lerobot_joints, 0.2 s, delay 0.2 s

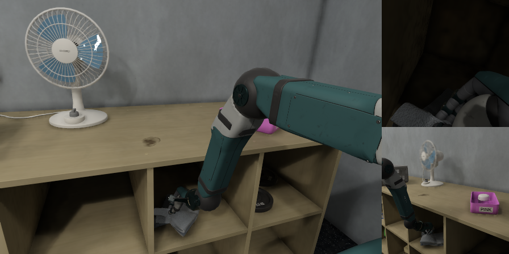R joints -9 80 83 -35 35, 703 129 418, 27 39 -88, 93 -33 15, 4, tips 16 41 123, 19 59 125, 4 61 125. Torso joints 399. Camera 14 336 993, 88 -34 -34, -35 -94 4
{"j1.pos": -8.6, "j2.pos": 80.0, "j3.pos": 82.7, "j4.pos": -34.9, "j5.pos": 35.3, "grip.pos": 4, "thumb_x.pos": 16.2, "thumb_y.pos": 40.5, "thumb_z.pos": 122.5, "index_x.pos": 19.0, "index_y.pos": 58.9, "index_z.pos": 124.8, "middle_x.pos": 4.2, "middle_y.pos": 60.7, "middle_z.pos": 125.2, "t1.pos": 398.9}

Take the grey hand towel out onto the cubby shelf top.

{"j1.pos": -8.7, "j2.pos": 79.7, "j3.pos": 83.1, "j4.pos": -34.8, "j5.pos": 35.4, "grip.pos": 0, "thumb_x.pos": 18.9, "thumb_y.pos": 63.7, "thumb_z.pos": 111.1, "index_x.pos": 19.6, "index_y.pos": 39.9, "index_z.pos": 116.7, "middle_x.pos": 4.4, "middle_y.pos": 50.2, "middle_z.pos": 120.3, "t1.pos": 398.9}
